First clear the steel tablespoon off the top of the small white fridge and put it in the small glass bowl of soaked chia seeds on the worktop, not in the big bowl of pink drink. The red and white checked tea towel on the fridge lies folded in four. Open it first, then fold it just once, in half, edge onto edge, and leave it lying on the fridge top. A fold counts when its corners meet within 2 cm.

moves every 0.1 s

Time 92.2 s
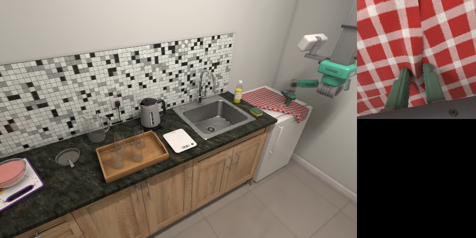C534 R768746667500600499470501595021e840670623

R502501495
R502501495500500500494
R502501495
R502501495500500500495
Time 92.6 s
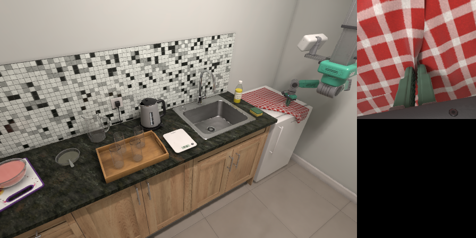C534 R769746666500600499470501595006e841670622

R502501495
R502501495
R502501495
R502501495
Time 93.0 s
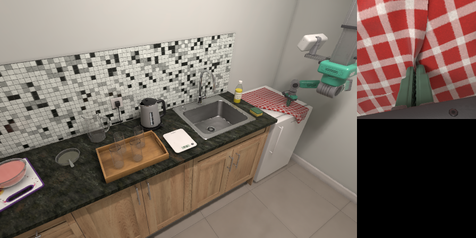C534 R769746664500600500470500595003e842670621

hold
hold
hold
hold
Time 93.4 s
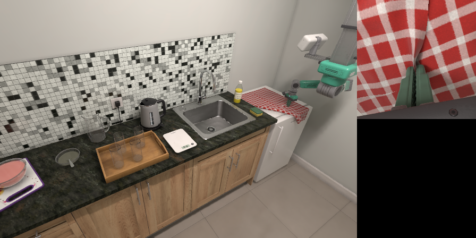C534 R769746663500600499470500595003e842670621

hold
R498487493500503500500
R495473487500507500500
R492461482500510500500
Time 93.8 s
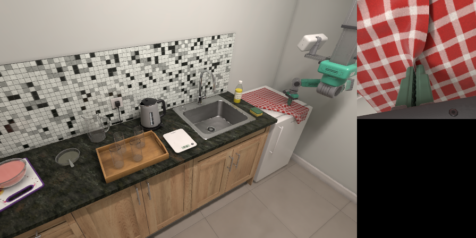C534 R768740660500600500476500597003e843668620

R490456479499511500500
R489454475498513499500
R488454472496514498500e497477508
R486459469493515496500
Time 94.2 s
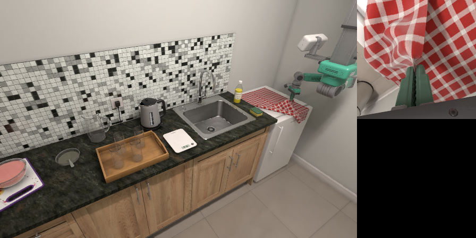C534 R763721650501600497493503600003e844661621

R485462467491517495500
R484468466490517495500
R485473466489517494500
R485478467489516493500
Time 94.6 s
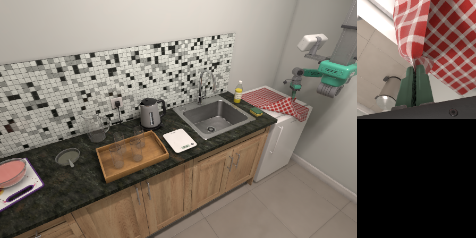C534 R757709637507598483517515597003e839654628

R484481467489516493500e481485519
R484487467491516491500e478485521
R484493466492517490500e475485521
R484501467495516488500e472490523
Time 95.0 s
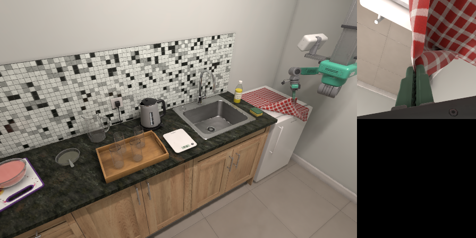C534 R751705623514594470541522589003e831648636

R485506468496515487500e468493524
R486511469498514486500e463495525
R486515471499513485500e460495525
R486520471500513485500e455500524
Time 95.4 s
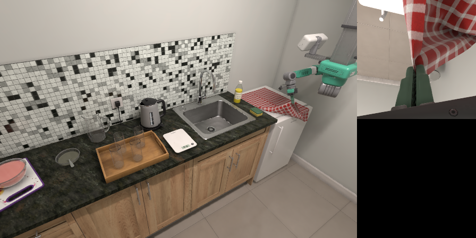C534 R745710611527590465560513579003e816645646

R486523471501513485500e453508522
R485527469501514486500e454514520
R485532467501514489500
R485538468501514493500
